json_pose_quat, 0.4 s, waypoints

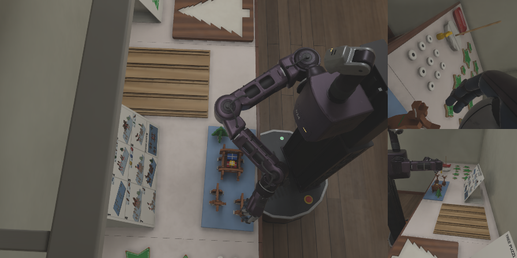R 398 216 152, 45 -16 -88, 42 91 4, 43, tips 13 11 105, 20 67 105, 5 67 106, -8 34 55, -18 33 50. Base. Camera 646 367 1485, -12 -35 -93, -95 31 0
{"arm": {"position": [0.398, 0.216, 0.152], "rotation": [0.242, 0.214, 0.946, -0.032], "gripper": 0.043, "thumb": [0.013, 0.011, 0.105], "index": [0.020, 0.067, 0.105], "middle": [0.005, 0.067, 0.106], "ring": [-0.008, 0.034, 0.055], "little": [-0.018, 0.033, 0.050]}, "base": [0.000, 0.000, 0.000]}

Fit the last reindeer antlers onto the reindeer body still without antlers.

{"arm": {"position": [0.309, 0.215, 0.194], "rotation": [0.243, 0.214, 0.946, -0.034], "thumb": [0.013, 0.012, 0.105], "little": [-0.018, 0.033, 0.049]}}
